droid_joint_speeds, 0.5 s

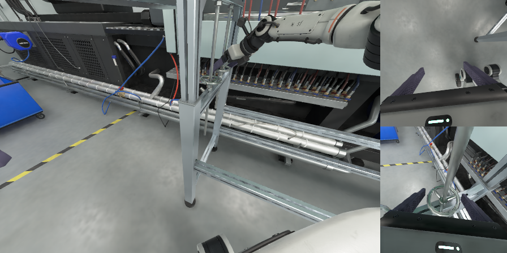R joints -53 142 34 53 -29 41 -27, 744 -392 800, 71 20 -67, 28 -96 0, 117. L joints -29 124 46 98 -59 96 -148, 416 348 789, 0 0 -100, 0 -100 0, 128. Torso joints 23. Camera 150 -28 1001, 72 -25 -65, -33 -94 0

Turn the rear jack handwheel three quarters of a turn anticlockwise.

[0.08, 0.14, 0.09, 0.36, -1.58, 0.03, 2.20, 0.09, 0.00, 0.00, 0.00, 0.00, 0.00, 0.00, 0.00, 0.00, 0.000]
